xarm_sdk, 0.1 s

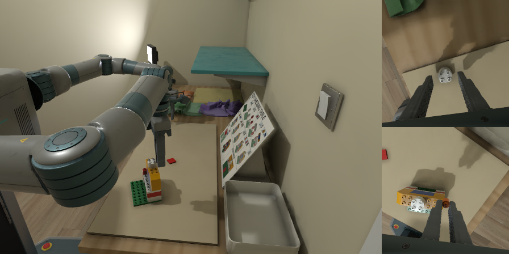R 569 -13 957, 1 0 -100, 32 -95 0, 14. L 530 620 833, 0 0 -100, 97 -25 0, 52. Base. Camera 658 -642 1384, 1 90 -44, 100 0 2
right.set_servo_cartesian([568.8, -13.4, 957.0, 179.8, -0.4, 18.4])
right.set_gripper_position(95)
left.set_servo_cartesian([530.2, 619.9, 833.2, 179.8, 0.0, 75.7])
left.set_gripper_position(347)
base.move(0.0, 0.0, 0.0)

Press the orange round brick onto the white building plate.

right.set_servo_cartesian([516.3, -8.9, 937.4, 179.8, 0.2, 18.4])
right.set_gripper_position(0)
left.set_servo_cartesian([530.3, 619.7, 833.2, 179.8, -0.1, 75.5])
